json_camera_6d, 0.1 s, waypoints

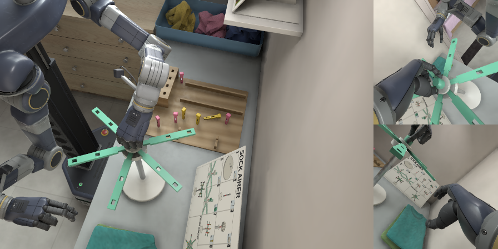R -357 266 813, 54 57 62, 84 -28 -46, 70, tips 15 4 125, 24 89 126, 6 89 125, -10 40 66, -21 39 60. L -164 50 854, -3 52 85, 53 -71 45, 7, tips 1 -31 125, 30 -61 126, 7 -45 70, -10 -41 62, -21 -41 56. Base. Camera 1893, 3 -51 -86
{"right": {"position": [-0.357, 0.266, 0.813], "rotation": [0.088, -0.773, 0.629, 0.839, -0.283, -0.464], "gripper": 0.070, "thumb": [0.015, 0.004, 0.125], "index": [0.024, 0.089, 0.126], "middle": [0.006, 0.089, 0.125], "ring": [-0.010, 0.040, 0.066], "little": [-0.021, 0.039, 0.060]}, "left": {"position": [-0.164, 0.050, 0.854], "rotation": [-0.845, -0.470, 0.255, 0.534, -0.714, 0.453], "gripper": 0.007, "thumb": [0.001, -0.031, 0.125], "index": [0.030, -0.061, 0.126], "middle": [0.007, -0.045, 0.070], "ring": [-0.010, -0.041, 0.062], "little": [-0.021, -0.041, 0.056]}, "base": [0.000, 0.000, 0.000]}

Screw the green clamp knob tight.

{"right": {"position": [-0.357, 0.267, 0.813], "rotation": [0.083, -0.773, 0.629, 0.840, -0.286, -0.462], "gripper": 0.071, "thumb": [0.015, 0.003, 0.124], "index": [0.024, 0.089, 0.126], "middle": [0.006, 0.089, 0.125], "ring": [-0.010, 0.041, 0.065], "little": [-0.022, 0.040, 0.059]}, "left": {"position": [-0.164, 0.050, 0.853], "rotation": [-0.844, -0.471, 0.255, 0.535, -0.714, 0.452], "gripper": 0.006, "thumb": [-0.004, -0.031, 0.125], "index": [0.033, -0.061, 0.126], "middle": [0.006, -0.045, 0.068], "ring": [-0.010, -0.041, 0.062], "little": [-0.021, -0.041, 0.055]}, "base": [0.001, 0.000, 0.000]}
